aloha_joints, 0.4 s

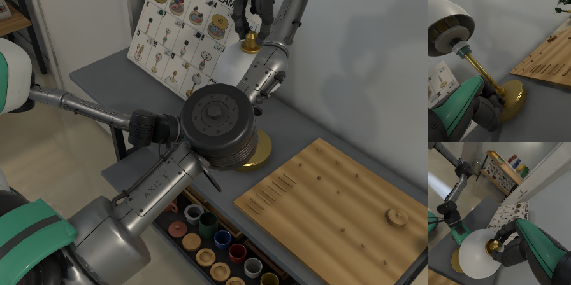R joints 122 17 -83 32 124 -97 -58, 614 -117 314, 1 -1 -100, 11 99 -1, 21, tips 15 29 125, 24 65 126, 7 64 126, -10 40 65, -22 39 59. L joints 75 25 -84 103 6 -53 71, 574 -95 22, 46 -24 -86, -76 40 -52, 0, tips 21 -44 80, 17 -51 125, 6 -44 75, -10 -40 66, -23 -39 60. Torso joints 203. Base. Camera -13 -540 770, 55 45 -71, 64 -77 1
[1.312, 0.439, -1.461, 1.801, 0.103, -0.923, 1.245, 0.00, 0.021, -0.044, 0.080, 0.017, -0.051, 0.125, 0.006, -0.044, 0.075, -0.010, -0.040, 0.066, -0.023, -0.039, 0.060, 2.136, 0.290, -1.453, 0.551, 2.159, -1.698, -1.010, 0.22, 0.015, 0.029, 0.125, 0.024, 0.065, 0.126, 0.007, 0.064, 0.126, -0.010, 0.040, 0.065, -0.022, 0.039, 0.059, 0.203, 0.000, 0.000, 0.000]

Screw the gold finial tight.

[1.298, 0.429, -1.478, 1.764, 0.108, -0.910, 1.243, 0.00, 0.022, -0.044, 0.080, 0.017, -0.046, 0.123, 0.006, -0.043, 0.074, -0.010, -0.040, 0.067, -0.022, -0.038, 0.060, 2.165, 0.469, -1.521, 0.899, 2.099, -1.466, -0.609, 0.04, 0.017, 0.045, 0.120, 0.023, 0.057, 0.124, 0.006, 0.057, 0.123, -0.010, 0.040, 0.062, -0.021, 0.040, 0.057, 0.203, 0.000, 0.000, 0.000]
